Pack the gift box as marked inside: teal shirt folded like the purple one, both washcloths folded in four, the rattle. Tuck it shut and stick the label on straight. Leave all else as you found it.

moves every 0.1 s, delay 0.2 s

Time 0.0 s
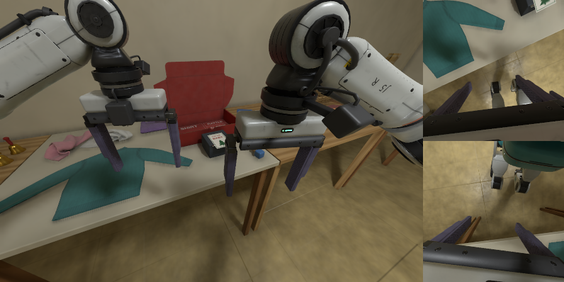C534 R526565301500600500400500490128e594531299 L462561314500600500599500510128e402526283 E494534

hold
R505500500e506497497 L495500497e495497496
R512499499e515492491 L487500493e485493489
R521498498e525488484 L479500488e478489482
R528498498e531487478 L472500484e471488475
R532498498e533487474 L469500482e470487470
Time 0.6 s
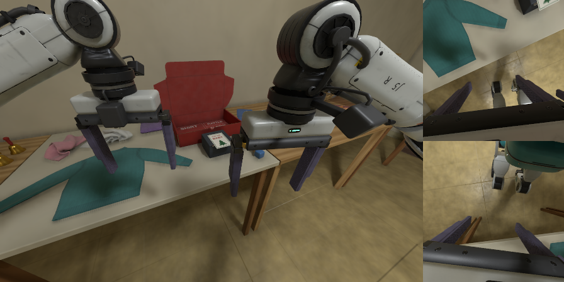C534 R532565301500600500401500490128e600528295 L457561311500600500600500510128e396523279 E494534

R531498498e531488472 L469499481e471487468
R531498498e528490471 L469499480e474488467
R532498497e526491470 L468500481e475491465
R532498497e524494470 L467501481e477495465
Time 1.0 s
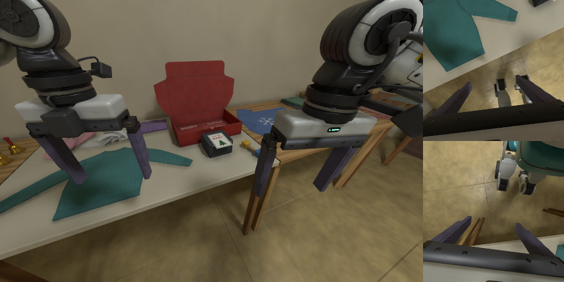C534 R545564300499600500401499490128e614523283 L443561303500600500600500510128e383518264 E494534

R532497497e521501473 L467501480e479502467
R532498497e519507476 L468501480e481508470
R532498497 L468501481
R532498497 L468500481
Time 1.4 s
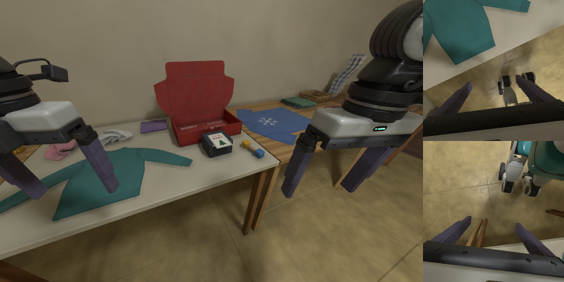C534 R559563298499600500401499490128e624524271 L429561294500600500600500510128e373519249 E494534

R533498497 L468500481
R534498496 L468500480
R533498496e512505474 L468500479
R529498496e510498473 L470500480e492509469
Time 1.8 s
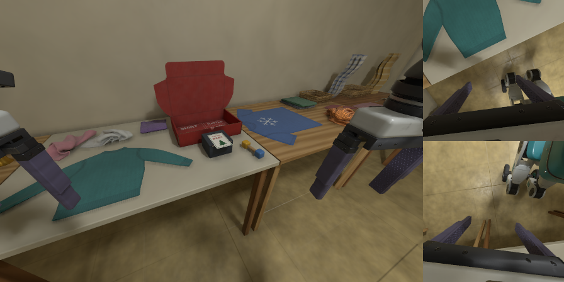C534 R574562297499600500401499490128e631529260 L415561285500600500600500510128e367525236 E494534

R525498497e507496476 L473501483e495503470
R522498498e505497481 L477501487e497501473
R517498499e503497486 L483501490e499500480
R511499500e502498491 L489501493e499500487
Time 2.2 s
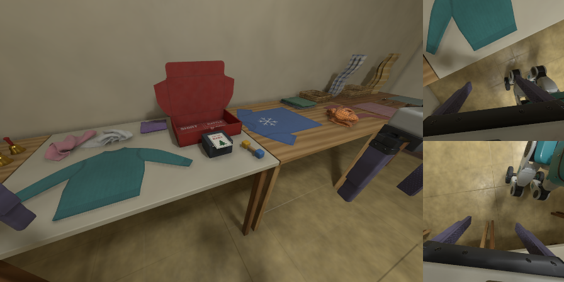C534 R585562296499600500401499490128e635528249 L403562278500600500600500510128e364528223 E494534

R505500500 L495500497e500499495
hold
R500500500 L500500500
hold
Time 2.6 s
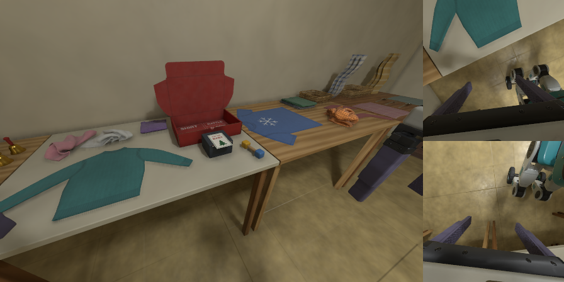C534 R588561295499600500400500490128e635528247 L400562276500600500600500510128e364528219 E494534

R500498500 L500499500
R500494500e500493500 L500494500e500494500
R500488500e500486500 L500488500e500487499
R500482500e500481500 L500482500e500481499
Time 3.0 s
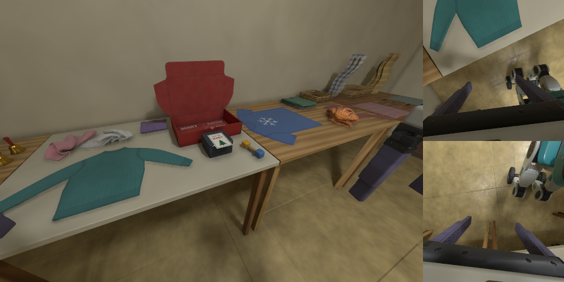C534 R588561295500600500400500490128e635528247 L400561276500600500600500510128e364528219 E494534

R500477500e500478500 L500477500e500478500
R500472500e499475501 L500472500e501475501
R500476500e499478501 L500476500e501478501
R500482500e500482501 L500482500e500482501
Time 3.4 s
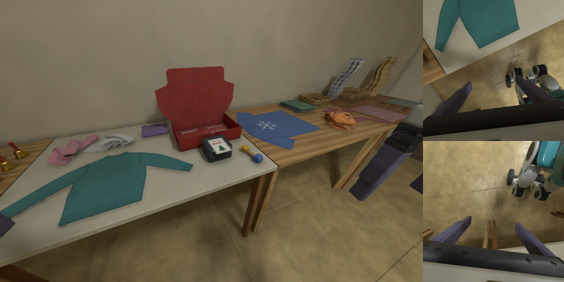C534 R588560295500600500400500490128e635527247 L400560276500600500599500510128e364527220 E494534

R500481500e500481500 L500481500e500481500
R500483500e500481500 L500482500e500482500
R500481500e500481500 L500481500e500481500
R500481500e500480500 L500481500e500480500
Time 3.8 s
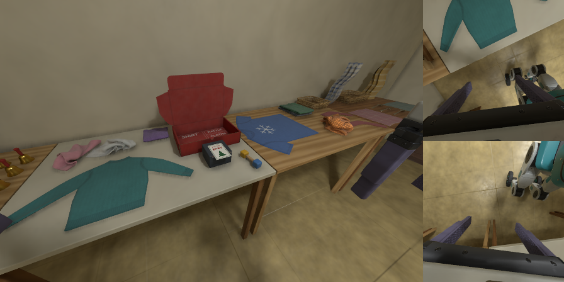C534 R588559295500600500400500490128e635527247 L400560276500600500600500510128e364527220 E494534

R500480500e500479500 L500480500e500479500
R500479500e500479500 L500480500e500479500
R500479500e500479500 L500479500e500479500
R500481500e500480500 L500481500e500480499
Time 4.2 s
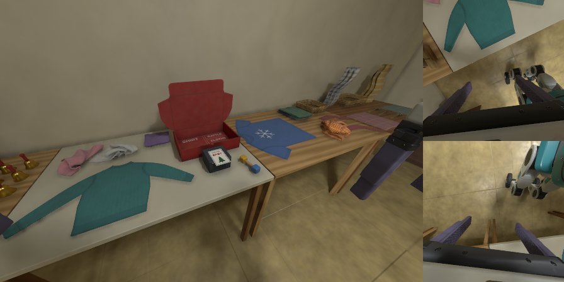C534 R588560295500600500400500490128e635527247 L400560276500600500599500510128e364527220 E494534

R500486500e501483499 L500486500e499483499
R500492500e501490499 L500492500e499491498
hold
R500500500
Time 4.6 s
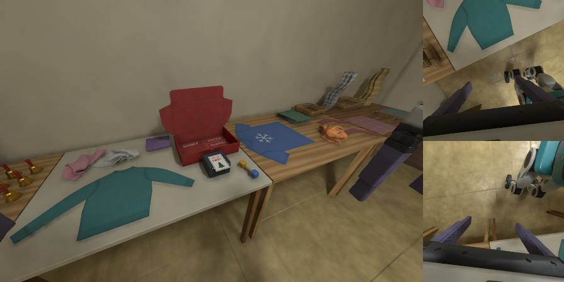C534 R588562295500600500400500490128e635528247 L400562276500600500599500510128e364528219 E494534

hold
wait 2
B500500502
B500500509
B501500518
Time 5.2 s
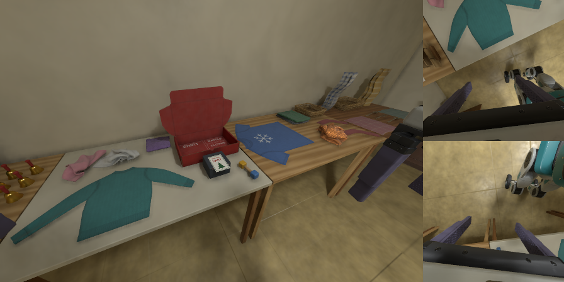C534 R588561295500600500400500490128e635528247 L400562276500600500599500510128e364528219 E494534

B502500528
R499500501 L499500500 B502500537
B502500545
B503500553
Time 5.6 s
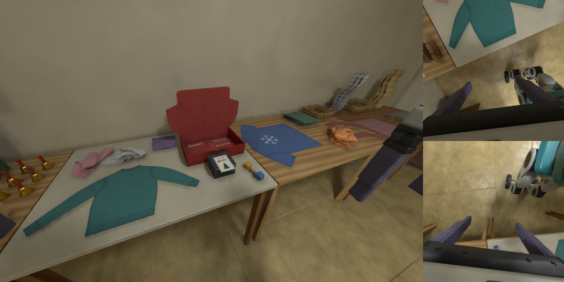C534 R588561295500600500400500490128e634528249 L400562276500600500599500510128e364528217 E494534

L500500499 B503500560
R500500501 B503500566
B504500570
B504501575
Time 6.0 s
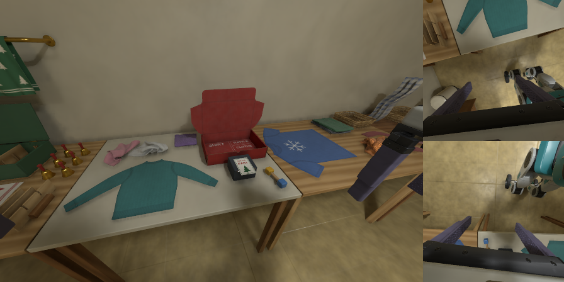C534 R588561296500600500400500490128e634527251 L400562276500600500599500510128e364528215 E494534

B504501578
R499499500 L499500499500499500500 B504500579
B504500580
B504500580
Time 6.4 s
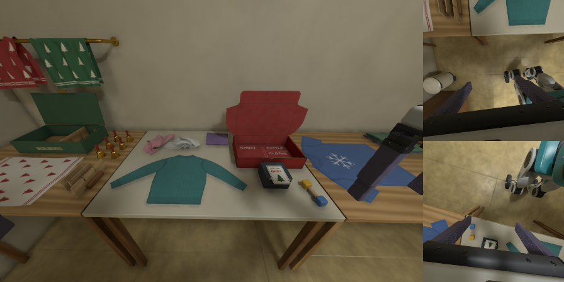C534 R588561296500600500400500490128e634527252 L400562276500600500599500510128e364529215 E494534

B504500578
B504500574
B503501570
B503501566
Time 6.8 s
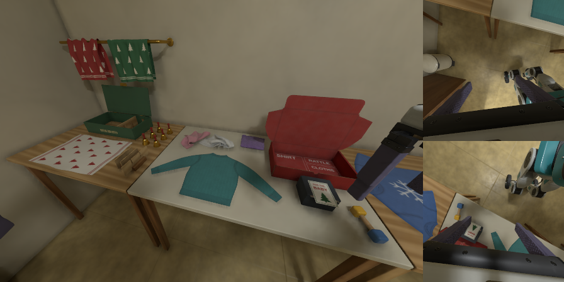C534 R588561296500600500400500490128e634527251 L400562276500600500599500511128e364529215 E494534

L500500500 B503500560
B503500552
R501501500 L501500501 B502500544
B502500537
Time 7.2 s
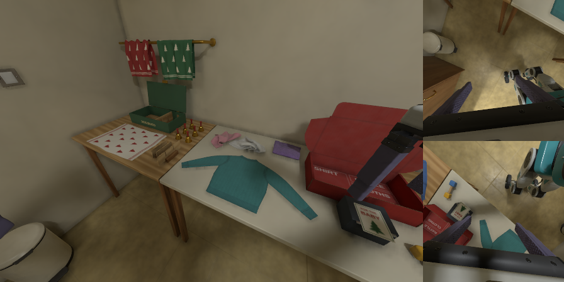C534 R588561296500600500400500490128e634527250 L400562276500600500599500511128e364529217 E494534

R500500499 B502500528
B501500518
R501500500 L501500501 B500500509
R501500499 L501499501500501500500 B504500502
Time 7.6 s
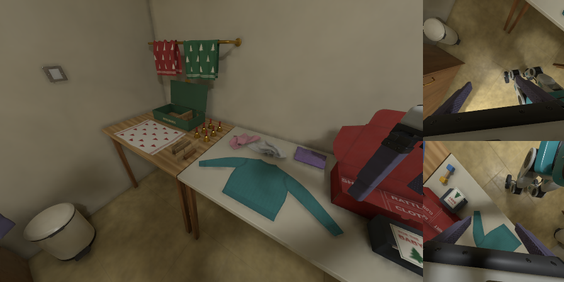C534 R588561296500600500400500490128e635527248 L400562276500600500599500511128e364529218 E494534

B515500499
B529500500
B541500501
B551500501
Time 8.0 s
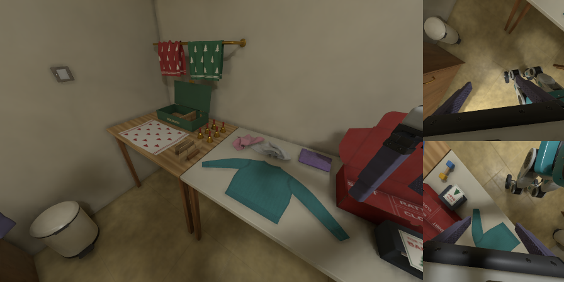C534 R588561296500600500400500490128e635528250 L400562276500600501599500510128e364528222 E494534

L500501500 B557500500
B561500500
B561500501
B559500501
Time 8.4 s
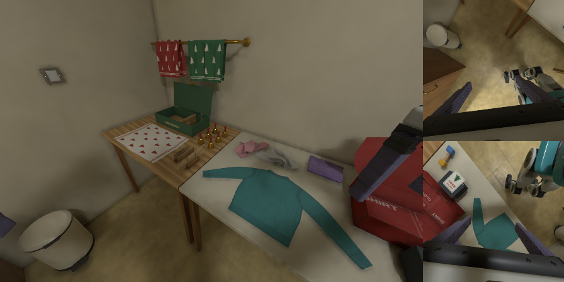C534 R588561296500600500400500490128e635528251 L400562276500600500599500510128e364528223 E494534

B553500500
B544500500
B532500500
B519500500
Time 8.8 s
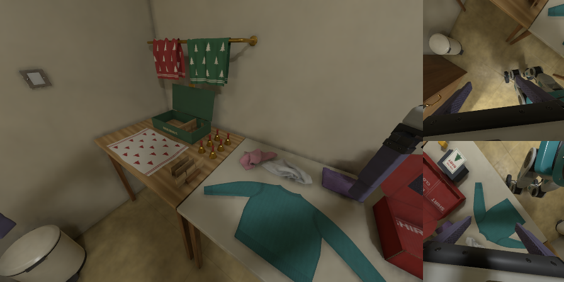C534 R588561295500600500400500490128e635528249 L400562276500600500599500510128e364528221 E494534

hold
B501500493
B501500482
B502500470
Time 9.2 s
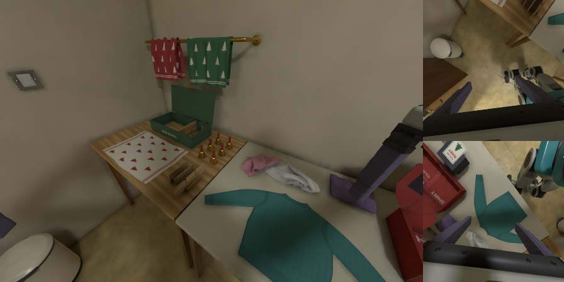C534 R588561295500600500400500490128e635528246 L400562276500600500599500510128e364528220 E494534

R501500501 L501500502 B503500459
B504500449
R501500499 B505500441
L500500501 B505500434
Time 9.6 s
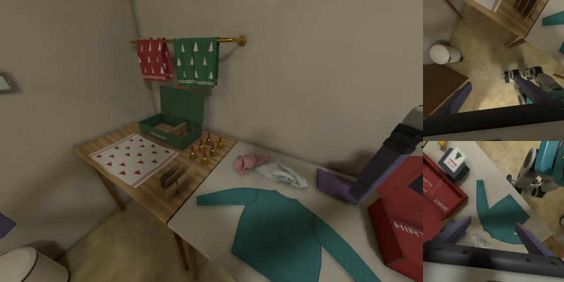C534 R589561295500600500400500490128e636528244 L400562276500600500599500510128e364528223 E494534

L500500501 B505500429
B505499425
B506499424
B505500424
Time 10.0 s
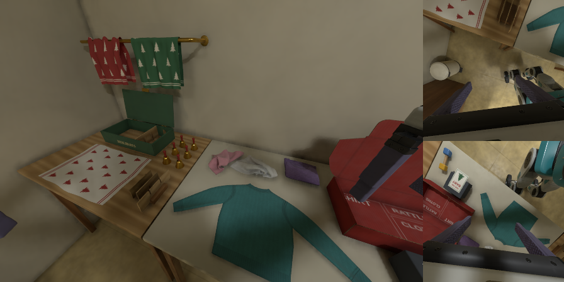C534 R589561295500600500400500490128e636528243 L400562276500600500599500510128e364528224 E494534

R500500500 B505500427
B505500431
B504500437
B504500444
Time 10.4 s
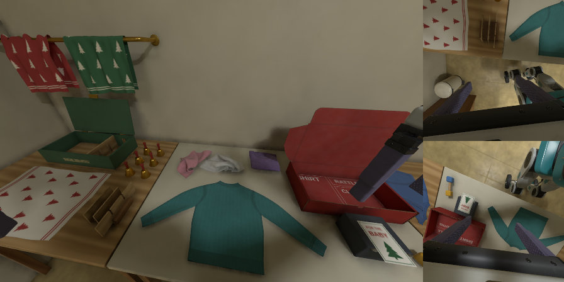C534 R589561295500600500400500490128e636528244 L400562276500600500599500510128e364528223 E494534

B503499453
B503499464
B502500475
R499500500 L499500499 B501501487
